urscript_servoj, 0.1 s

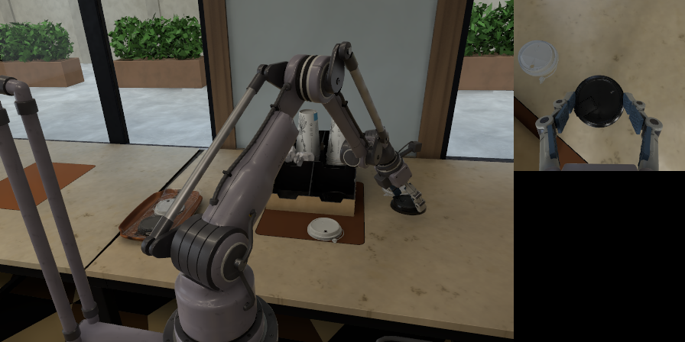R joints 24 55 134 -18 61 -147, 591 -332 68, 33 -44 -84, -80 -61 0, 78. Camera -378 -170 593, 88 24 -42, 24 -97 -5
servoj([0.4181, 0.9649, 2.3470, -0.3101, 1.0715, -2.5607])
rq_move(67)

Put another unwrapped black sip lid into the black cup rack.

servoj([0.3496, 0.8532, 2.3163, -0.3314, 1.0945, -2.4992])
rq_move(81)
